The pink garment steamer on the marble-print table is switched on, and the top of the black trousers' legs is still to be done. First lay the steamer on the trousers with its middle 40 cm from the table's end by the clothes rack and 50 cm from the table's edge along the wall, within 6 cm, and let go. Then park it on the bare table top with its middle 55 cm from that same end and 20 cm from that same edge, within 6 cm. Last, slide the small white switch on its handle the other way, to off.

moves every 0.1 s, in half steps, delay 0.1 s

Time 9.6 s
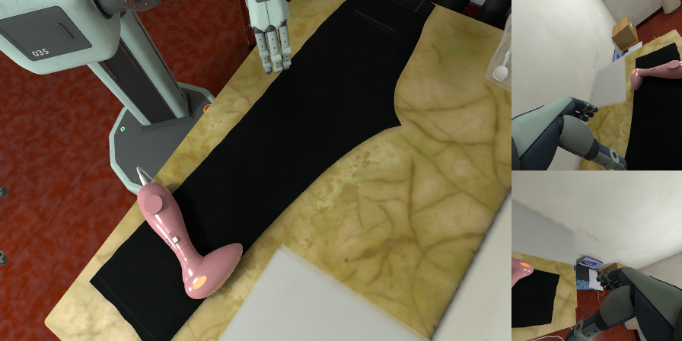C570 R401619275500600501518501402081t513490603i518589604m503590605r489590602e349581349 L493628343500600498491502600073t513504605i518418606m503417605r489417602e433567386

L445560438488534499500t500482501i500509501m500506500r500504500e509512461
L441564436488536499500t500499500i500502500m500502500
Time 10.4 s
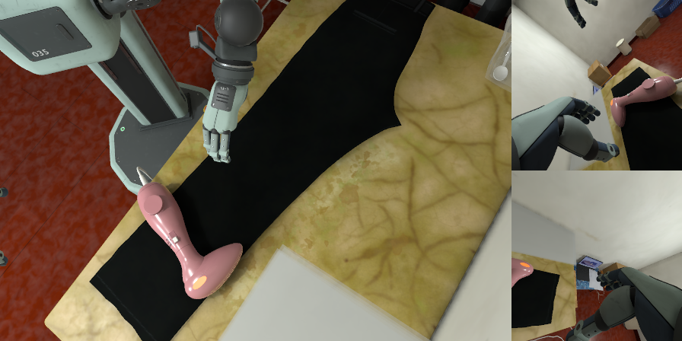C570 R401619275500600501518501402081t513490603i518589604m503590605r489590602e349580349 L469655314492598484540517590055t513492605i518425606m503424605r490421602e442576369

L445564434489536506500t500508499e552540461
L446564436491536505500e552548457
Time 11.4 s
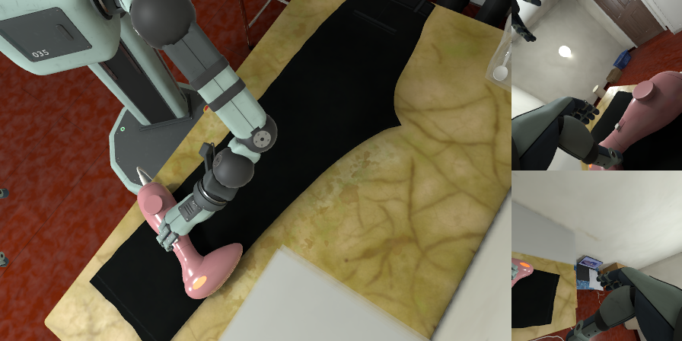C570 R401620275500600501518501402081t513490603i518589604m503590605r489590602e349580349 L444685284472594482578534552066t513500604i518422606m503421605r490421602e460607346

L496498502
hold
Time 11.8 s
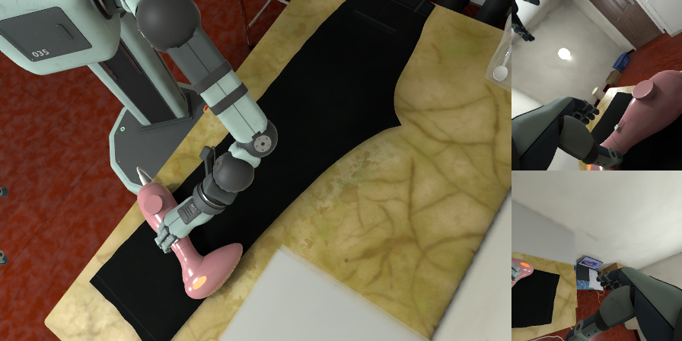C570 R401619275500600501518501402081t513490603i518589604m503590605r489590602e349580349 L444685284471594481578534552066t513500604i518422606m503421605r490421602e461607346

hold
L495498503
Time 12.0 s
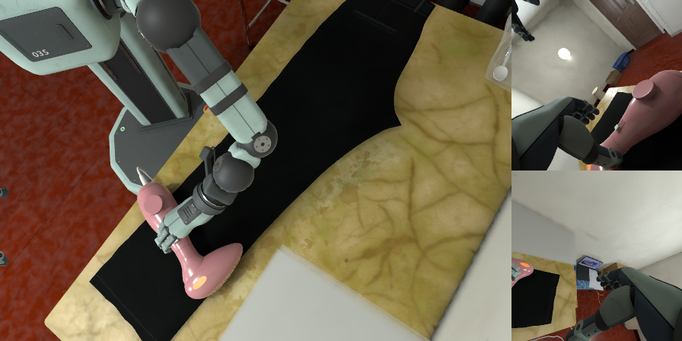C570 R401619275500600501518501402081t513490603i518589604m503590605r489590602e349580349 L444685283471594481578534552066t513500604i518422606m503421605r490421602e461607346

hold
hold
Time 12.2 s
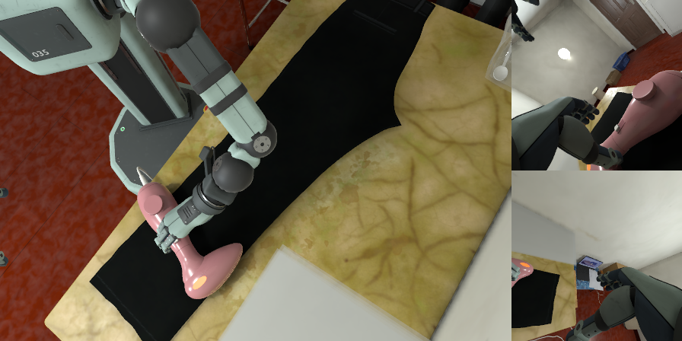C570 R401619275500600501518501402081t513490603i518589604m503590605r489590602e349580349 L443685284471594482578534552066t513500604i518422606m503421605r490421602e460607346

hold
L492512497
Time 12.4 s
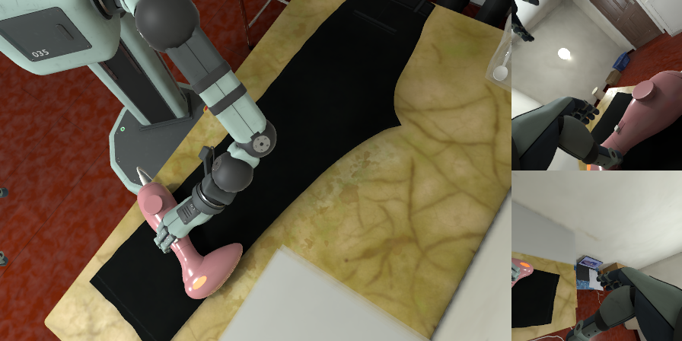C570 R401619275500600501518501402081t513490603i518589604m503590605r489590602e349580349 L443685284471594481578534552066t513500604i518422606m503421605r490421602e460607346

L485530492
L479548486
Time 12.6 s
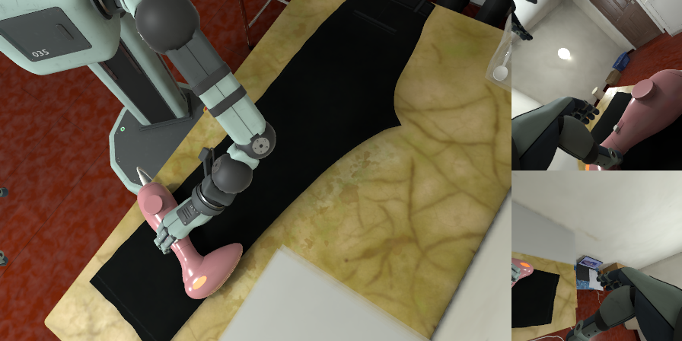C570 R401619275500600501518501402081t513490603i518589604m503590605r489590602e349580349 L442688283471594482578534552066t513500604i518422606m503421605r490421602e460609345

L476558483
L476560485
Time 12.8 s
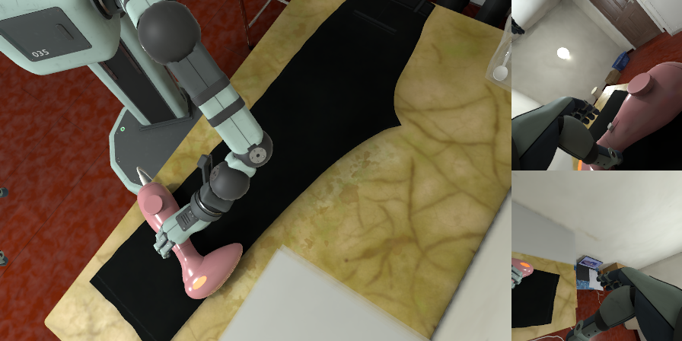C570 R401619275500600501518501402081t513490603i518589604m503590605r489590602e349580349 L440694281471594482578534552066t513500604i518422606m503421605r490421602e459614343

L478556489497500499500
L483548493
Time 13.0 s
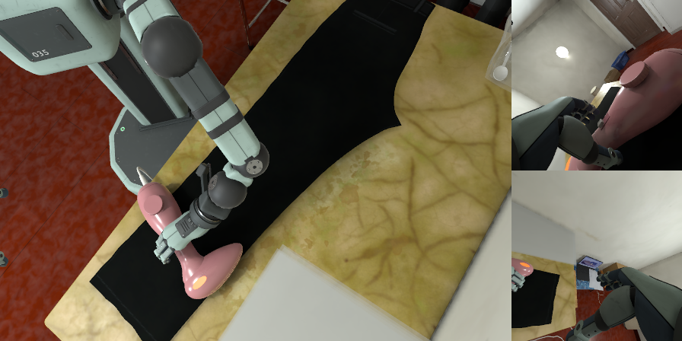C570 R401620275500600501518501402081t513490603i518589604m503590605r489590602e349580349 L437700279471594481578534552066t513500604i518422606m503421605r490421602e459618340

L486536496
L492518497
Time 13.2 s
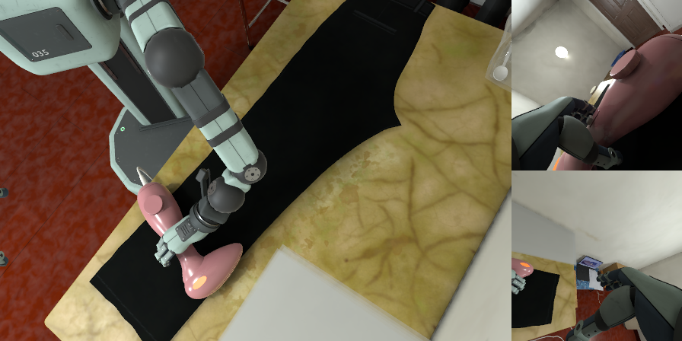C570 R401619275500600501518501402081t513490603i518589604m503590605r489590602e349580349 L436705279471594481578534552066t513500604i518422606m503421605r490421602e459622339

hold
L496498502
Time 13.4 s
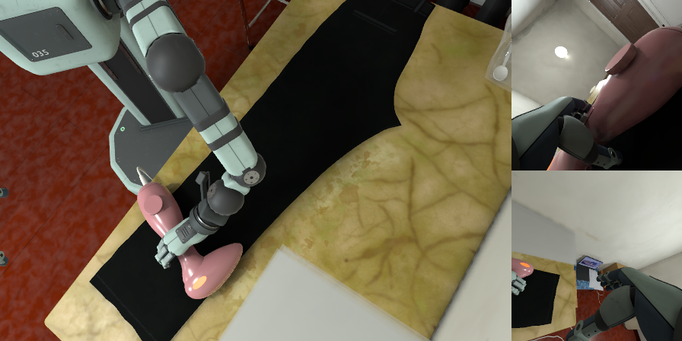C570 R401619275500600501518501402081t513490603i518589604m503590605r489590602e349580349 L436706278471594481578535552066t513500604i518422606m503421605r490421602e458623339

Lt500498500i500501500m500502500r500502500
Lt500495500i500504500m500505500r500505500
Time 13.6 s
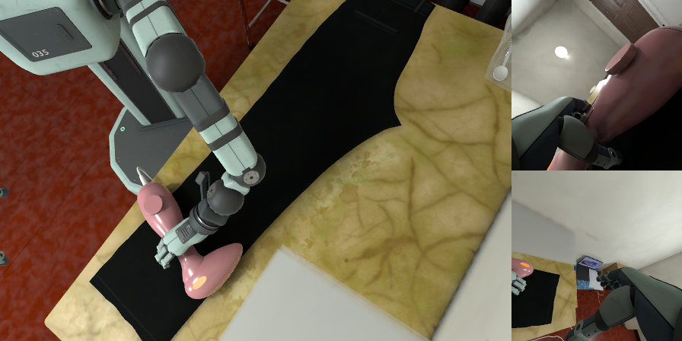C570 R401619275500600501518501402081t513490603i518589604m503590605r489590602e349580349 L436706278471594481578535552065t513500604i518422606m503421605r490421602e458622339

Lt500495500i500504500r500505500
Lt500495500i500504500m500505500r500505500
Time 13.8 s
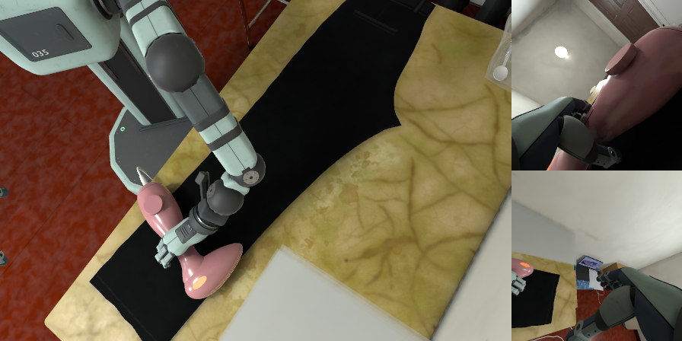C570 R401619275500600501518501402081t513490603i518589604m503590605r489590602e349580349 L436706278471594481578535552060t513497604i518424606m503424605r490424602e458622339

Lt500495500i500504500m500505500r500505500
Lt500495500i500504500m500505500r500505500
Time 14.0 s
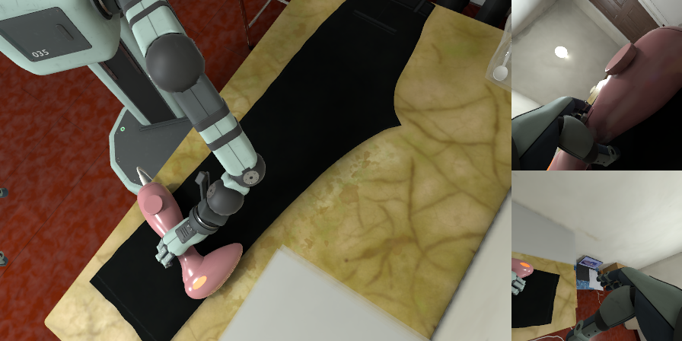C570 R401619275500600501518501402081t513490603i518589604m503590605r489590602e349580349 L436706278471594481578535552053t513494604i518427605m503428605r490428602e458622339

Lt500495500i500504500m500505500r500505500
Lt500496500i500504500m500505500r500505500
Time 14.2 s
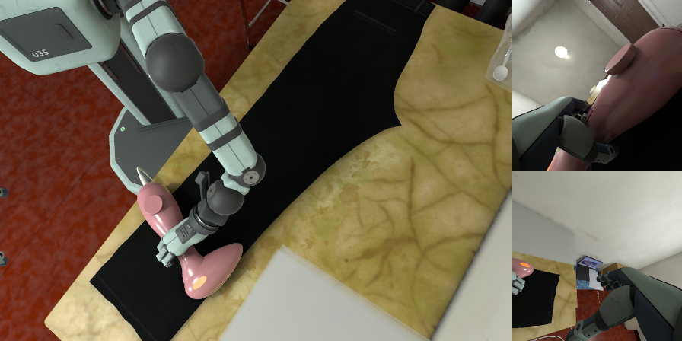C570 R401619275500600501518501402081t513490603i518589604m503590605r489590602e349580349 L436706278471594481578535552048t513491604i518429605m503431605r490431602e458622339

Lt500496500i500505500m500505500r500505500
Lt500501500i500505500m500505500r500505500
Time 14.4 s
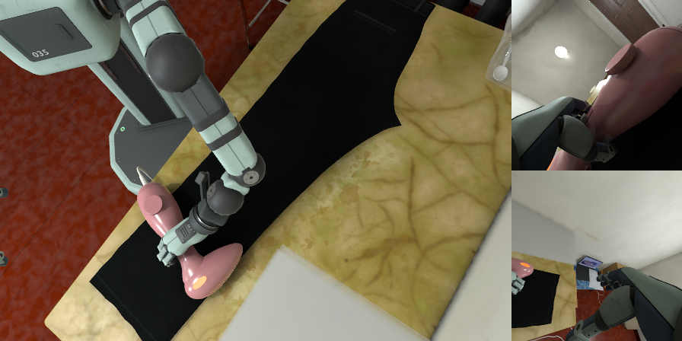C570 R401619275500600501518501402081t513490603i518589604m503590605r489590602e349580349 L436706278471594481578535552043t513489604i518432605m503434605r490434602e458622339

Li500505500m500505500r500505500
Li500505500m500505500r500505500
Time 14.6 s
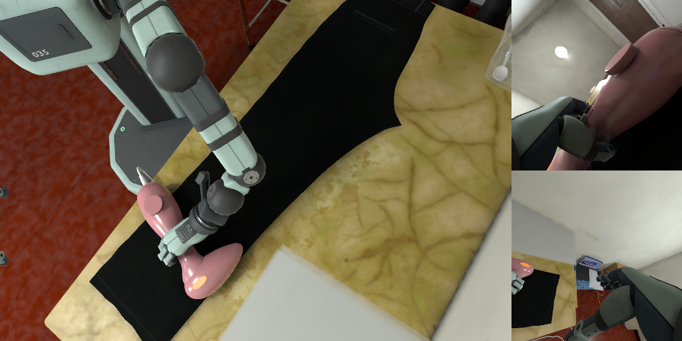C570 R401619275500600501518501402081t513490603i518589604m503590605r489590602e349580349 L436706278471594481578535552041t513490604i517435606m503437605r490437602e458622339

Li500505500m500505500r500505500
Li500506500m500505500r500505500
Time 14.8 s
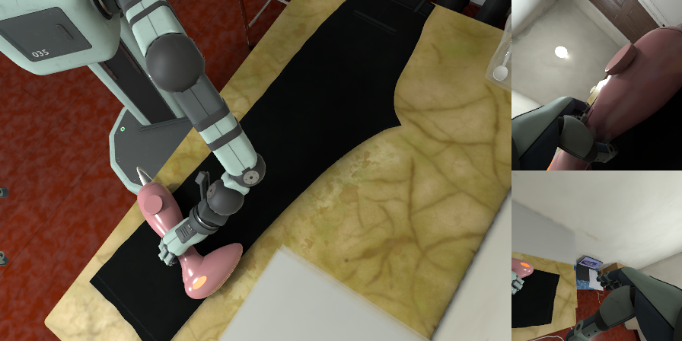C570 R401619275500600501518501402081t513490603i518589604m503590605r489590602e349580349 L436706278471594481578535552039t513491604i517438606m503440605r490440602e458622339

Li500506500m500505500r500505500
Li500506500m500505500r500505500
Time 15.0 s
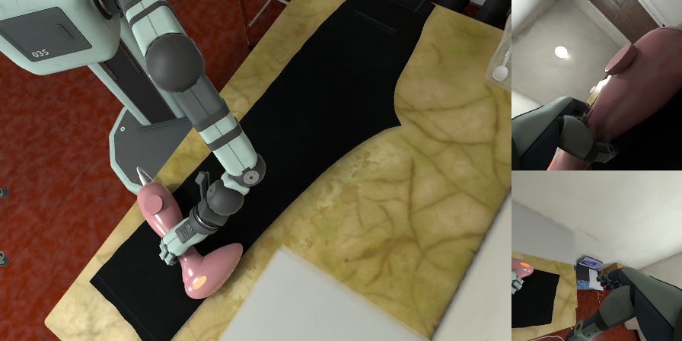C570 R401619275500600501518501402081t513490603i518589604m503590605r489590602e349580349 L436706278471594481578535552035t513491604i517442606m503443605r490443602e458622339

Li500506500m500505500r500505500
Li500506500m500506500r500499500
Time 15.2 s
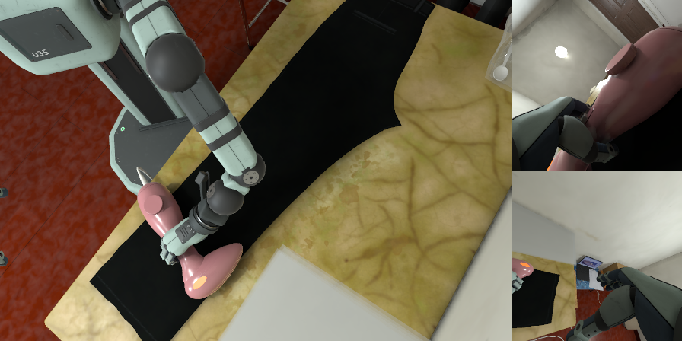C570 R401619275500600501518501402081t513490603i518589604m503590605r489590602e349580349 L436706278471594481578535552033t513491604i517445606m503446606r490445603e458622339

Lt500497500i500502500m500501500r500501500
Lt501483498i500507497m500503498r500503499
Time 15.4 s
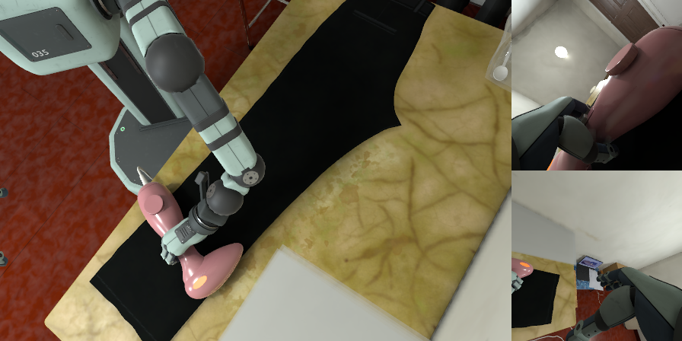C570 R401619275500600501518501402081t513490603i518589604m503590605r489590602e349580349 L436705278471594481578535552032t513492604i518446606m503447606r490444602e458622339

Lt502470493i499515494m500506496r500504499
Lt503463489i499520492m501510495r500506498
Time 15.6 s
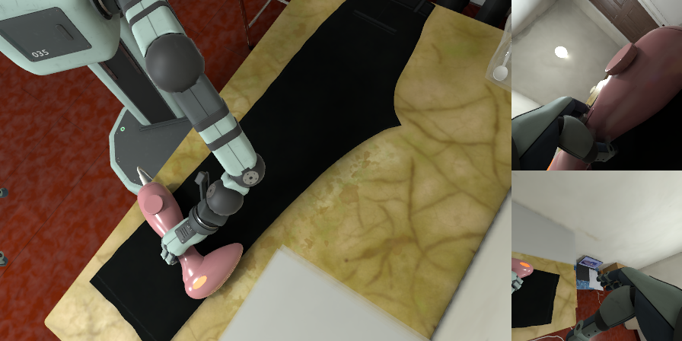C570 R401619275500600501518501402081t513490603i518589604m503590605r489590602e349580349 L436706278471594481578535552029t513488604i518446605m503447605r489445602e458622339

L499494503t503467490i499520492m501511495r501507498
L499478503t502470491
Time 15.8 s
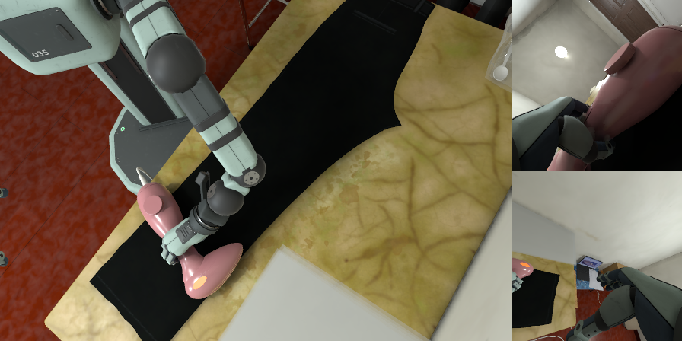C570 R401620275500600501518501402081t513490603i518589604m503590605r489590602e349580349 L436706278471594481578535552025t513484603i516446605m504447605r489445602e458623339

L499460503
L503442510
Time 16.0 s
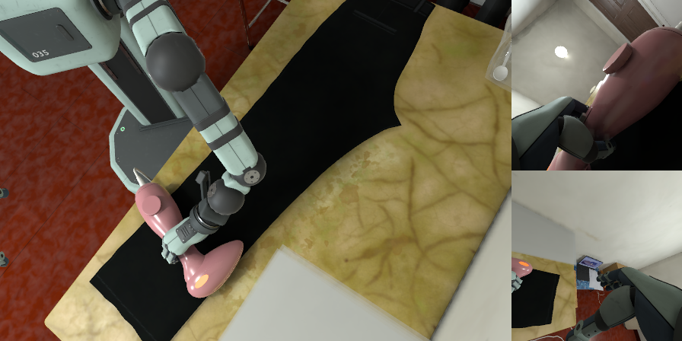C570 R402620275500600501518501402081t513490603i518589604m503590605r489590602e349580349 L436703278471594481578535552025t515485604i515446605m504448605r490447602e458620340

L510430519
L517440525
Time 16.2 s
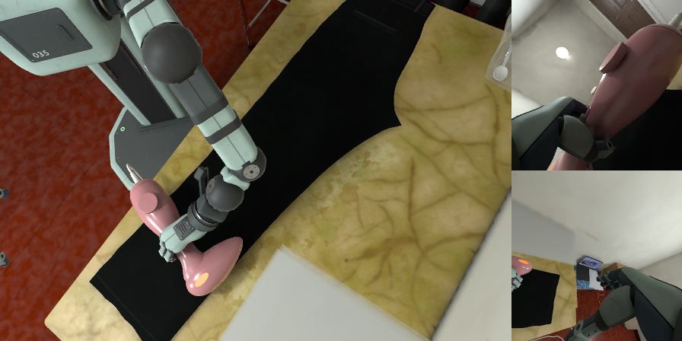C570 R401620275500600501518501402081t513490603i518589604m503590605r489590602e349580349 L437697280471594481578535552025t515485604i515446605m504448605r490447602e458615342

L517456525
L510476515502500499500
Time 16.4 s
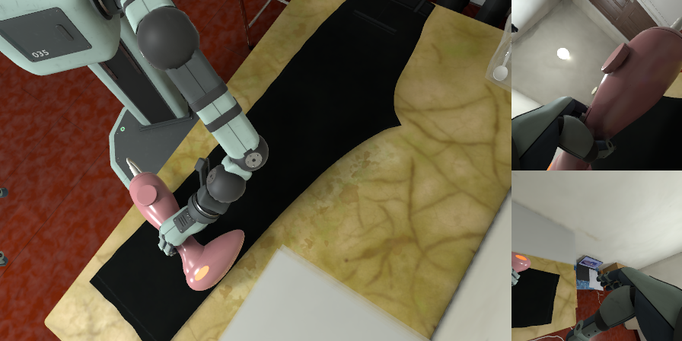C570 R401619275500600501518501402081t513490603i518589604m503590605r489590602e349580349 L440693283471594480578535552025t515485604i515446605m504448605r490447602e459611344

L501488506t499469490r500506498
hold
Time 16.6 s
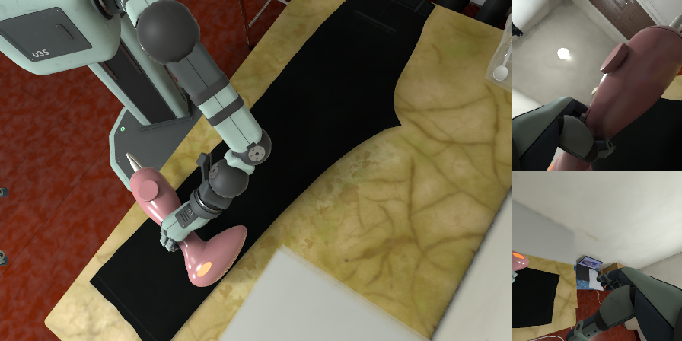C570 R402619275500600501518501402081t513490603i518589604m503590605r489590602e349580349 L440692283471594481578535552025t515485604i515446605m504448605r490447602e459610344

hold
hold
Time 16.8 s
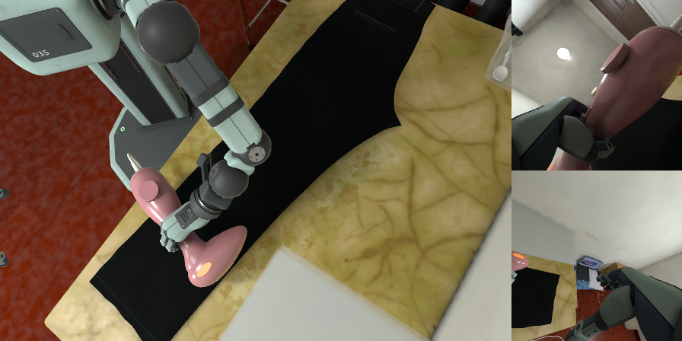C570 R401620275500600501518501402081t513490603i518589604m503590605r489590602e349580349 L440692283471594481578535552025t514485603i515446605m504448605r489447602e459610344

hold
hold
